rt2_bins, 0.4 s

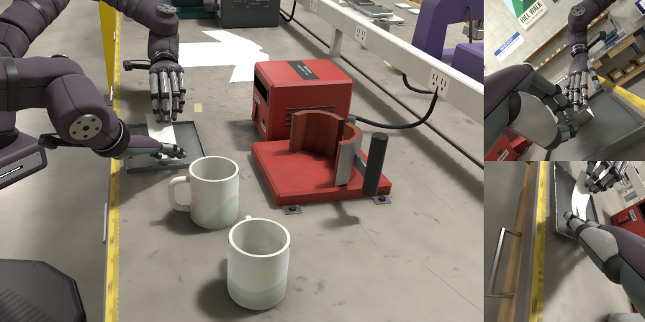R 591 130 867, 18 7 -98, -30 95 1, 33, tips 61 118 83, 27 160 109, 3 172 114, -18 162 111, -41 136 96. L 472 326 925, 46 -50 -73, -49 55 -68, 0, tips 16 -32 140, 22 -46 141, 4 -46 141, -12 -42 136, -27 -45 121. Camera 1119 -381 1366, -45 74 -50, 84 54 3

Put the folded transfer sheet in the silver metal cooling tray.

0 128 128 128 128 128 128 187 128 128 128 128 128 128 129 127 130 128 128 128 128 128 128 128 128 128 128 128 128 223 127 140 131 128 114 129 128 116 129 128 117 128 128 117 128
